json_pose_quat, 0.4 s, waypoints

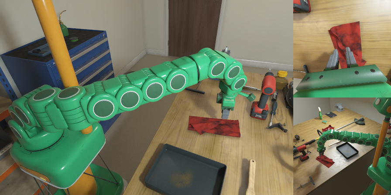R -395 694 841, -13 3 -99, 98 13 -13, 25. Camera 376 672 1460, -73 -36 -58, -41 91 -6
{"arm": {"position": [-0.395, 0.694, 0.841], "rotation": [0.058, -0.658, -0.750, 0.034], "gripper": 0.025}}

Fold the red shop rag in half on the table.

{"arm": {"position": [-0.258, 0.612, 0.840], "rotation": [-0.037, -0.615, -0.786, 0.050]}}
